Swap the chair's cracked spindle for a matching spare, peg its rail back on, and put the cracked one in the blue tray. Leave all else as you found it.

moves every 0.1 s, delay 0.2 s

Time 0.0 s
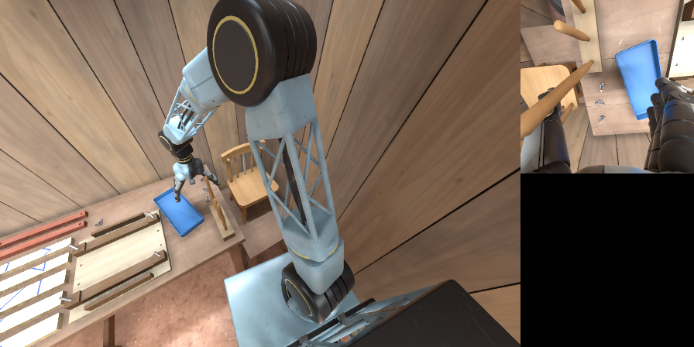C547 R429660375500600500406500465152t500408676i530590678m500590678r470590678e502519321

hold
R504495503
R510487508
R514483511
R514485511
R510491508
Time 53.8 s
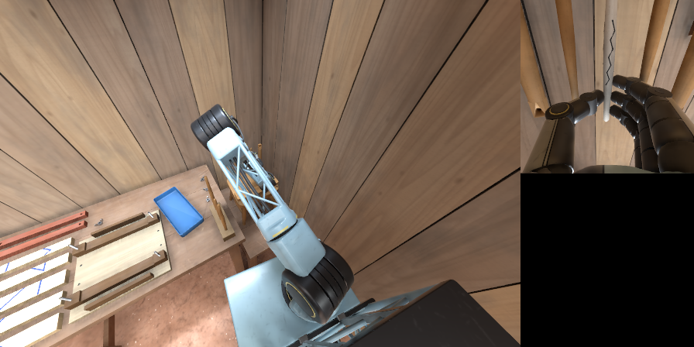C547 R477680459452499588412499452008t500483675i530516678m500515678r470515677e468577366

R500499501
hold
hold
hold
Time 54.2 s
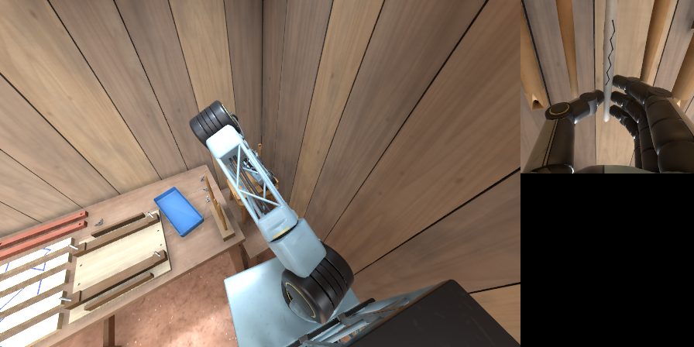C547 R477677459452500588412499452008t500483675i530516678m500515678r470515677e468574365

R504496490
R507490480499501499500
R503479471497502498500
R496470468494502497500
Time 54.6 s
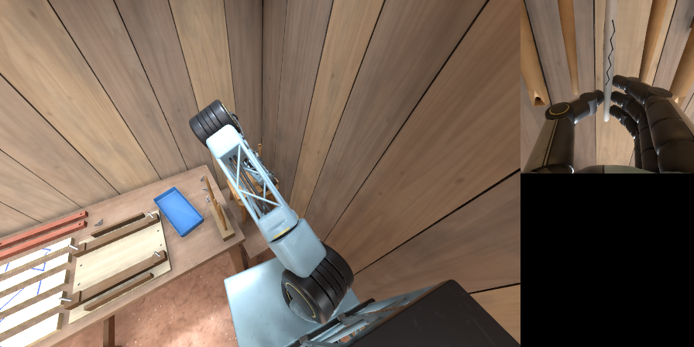C547 R479675455452500588412500452008t500483675i530516678m500515678r470515677e468572363

R489466474493503497500
R484467482492503497500
R481469487492503496500
R481469486492504496500
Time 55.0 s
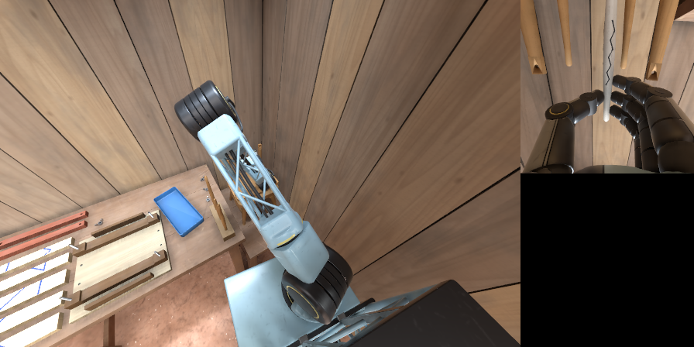C547 R475664445455509589411499455008t500483675i530516678m500515678r470515677e469556351

R480469485491504496500
R479469485491503496500
R478469486490503495500
R476470485490504495500
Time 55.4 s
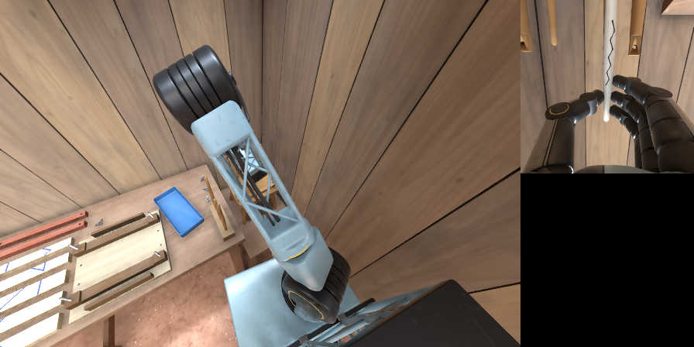C547 R466650438461524589408499460008t500483675i530516678m500515678r470515677e477531324

R473470483489504495500
R471471482489503494500t500511496i500492497
R475476483490502494500e527481464
R479483486491502495500e518488474
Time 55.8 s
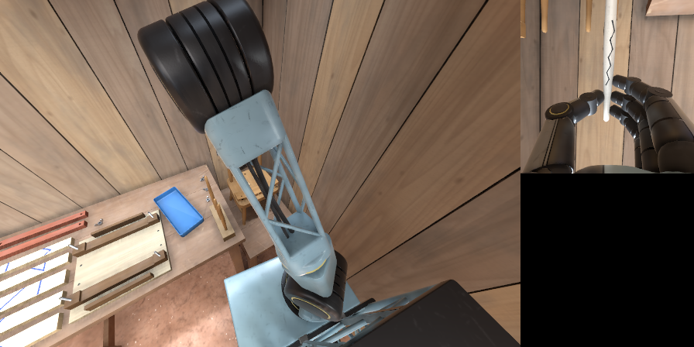C547 R455637432468540586406501465008t500483675i530516678m500515678r470515677e490518303

R482487489492502496500
R483488490493501497500
R483489489493501497500
R485492489493501496500
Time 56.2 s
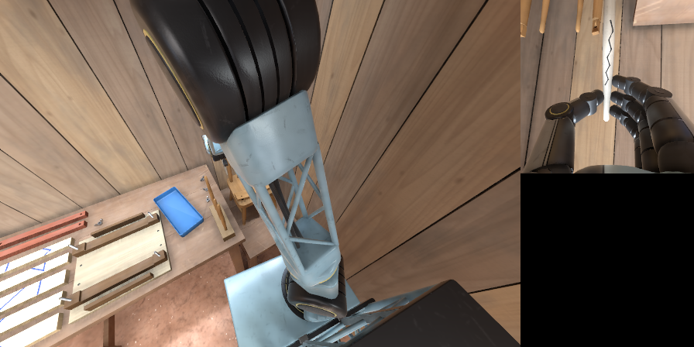C547 R447631426472551581406502467008t500483675i530515677m500515678r470515677e495514293

R484493489493500496500
R484493490494500496500
R482494489493500496500
R474495485490500494500
